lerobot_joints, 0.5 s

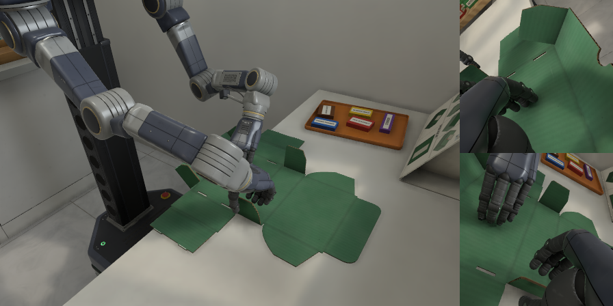R joints 3 67 -3 20 40 -92 -84, 615 -115 55, -14 2 -99, 9 100 0, 36, tips 15 22 125, 21 73 125, 4 72 126, -13 73 122, -27 75 109. L joints 4 31 -20 76 44 -87 -62, 500 31 16, 2 0 -100, -16 99 -1, 87, tips 14 3 125, 21 -98 126, 4 -100 125, -12 -100 122, -27 -98 105. Torso joints 531. Base. Camera 929 -551 565, -51 64 -57, 80 60 -4
{"right_j1.pos": 2.8, "right_j2.pos": 66.6, "right_j3.pos": -2.9, "right_j4.pos": 20.4, "right_j5.pos": 40.3, "right_j6.pos": -91.9, "right_j7.pos": -84.4, "right_grip.pos": 37, "right_thumb_x.pos": 15.3, "right_thumb_y.pos": 21.5, "right_thumb_z.pos": 124.6, "right_index_x.pos": 21.0, "right_index_y.pos": 72.6, "right_index_z.pos": 125.3, "right_middle_x.pos": 3.7, "right_middle_y.pos": 72.4, "right_middle_z.pos": 125.5, "right_ring_x.pos": -12.8, "right_ring_y.pos": 73.0, "right_ring_z.pos": 121.9, "right_little_x.pos": -27.1, "right_little_y.pos": 74.9, "right_little_z.pos": 109.2, "left_j1.pos": 4.4, "left_j2.pos": 31.4, "left_j3.pos": -20.0, "left_j4.pos": 75.6, "left_j5.pos": 43.8, "left_j6.pos": -87.1, "left_j7.pos": -61.7, "left_grip.pos": 91, "left_thumb_x.pos": 14.0, "left_thumb_y.pos": 3.2, "left_thumb_z.pos": 125.0, "left_index_x.pos": 21.2, "left_index_y.pos": -98.5, "left_index_z.pos": 125.7, "left_middle_x.pos": 4.2, "left_middle_y.pos": -99.6, "left_middle_z.pos": 124.6, "left_ring_x.pos": -12.5, "left_ring_y.pos": -99.9, "left_ring_z.pos": 121.6, "left_little_x.pos": -27.4, "left_little_y.pos": -98.3, "left_little_z.pos": 105.5, "t1.pos": 531.2, "forward.pos": 0.0, "left.pos": 0.0, "turn_left.pos": 0.0}

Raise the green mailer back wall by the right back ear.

{"right_j1.pos": 2.8, "right_j2.pos": 66.8, "right_j3.pos": -2.9, "right_j4.pos": 19.9, "right_j5.pos": 40.3, "right_j6.pos": -91.7, "right_j7.pos": -84.5, "right_grip.pos": 22, "right_thumb_x.pos": 15.4, "right_thumb_y.pos": 29.9, "right_thumb_z.pos": 124.6, "right_index_x.pos": 21.0, "right_index_y.pos": 64.7, "right_index_z.pos": 125.3, "right_middle_x.pos": 3.7, "right_middle_y.pos": 62.7, "right_middle_z.pos": 125.6, "right_ring_x.pos": -12.8, "right_ring_y.pos": 63.3, "right_ring_z.pos": 121.9, "right_little_x.pos": -27.2, "right_little_y.pos": 66.9, "right_little_z.pos": 109.2, "left_j1.pos": 4.4, "left_j2.pos": 30.9, "left_j3.pos": -20.1, "left_j4.pos": 74.1, "left_j5.pos": 43.6, "left_j6.pos": -86.6, "left_j7.pos": -62.6, "left_grip.pos": 93, "left_thumb_x.pos": 14.6, "left_thumb_y.pos": 3.5, "left_thumb_z.pos": 124.7, "left_index_x.pos": 21.2, "left_index_y.pos": -98.4, "left_index_z.pos": 125.7, "left_middle_x.pos": 4.5, "left_middle_y.pos": -101.3, "left_middle_z.pos": 125.6, "left_ring_x.pos": -12.4, "left_ring_y.pos": -100.1, "left_ring_z.pos": 121.6, "left_little_x.pos": -27.7, "left_little_y.pos": -99.6, "left_little_z.pos": 104.4, "t1.pos": 530.4, "forward.pos": 0.1, "left.pos": 0.0, "turn_left.pos": 0.0}
